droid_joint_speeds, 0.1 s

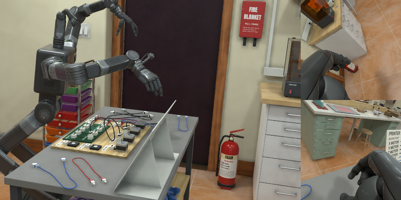R joints 107 61 -89 101 -137 89 -75, 593 -416 1046, 44 -2 -90, 42 -88 23, 18, tips 15 24 124, 15 69 125, 7 43 74, -10 40 66, -22 39 59. L joints 4 137 39 99 123 -76 35, 405 266 1262, 0 0 -100, -100 0 0, 96, tips 15 12 123, 21 -106 124, 4 -106 125, -13 -107 122, -28 -104 102. Torso joints 232. Base. Camera 488 -2303 1498, 3 97 -25, 100 -2 5

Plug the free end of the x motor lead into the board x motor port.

[-0.09, -0.19, 0.07, -0.13, 0.11, 0.33, 0.57, 0.83, 0.005, 0.019, 0.000, -0.008, -0.018, 0.000, 0.000, 0.000, 0.000, 0.000, 0.000, 0.000, 0.000, 0.000, 0.000, 0.00, 0.00, 0.00, 0.00, 0.00, 0.00, 0.00, 0.00, 0.000, 0.000, 0.000, 0.000, 0.000, 0.000, 0.000, 0.000, 0.000, 0.000, 0.000, 0.000, 0.000, 0.000, 0.000, 0.000, 0.000, 0.000, 0.00]
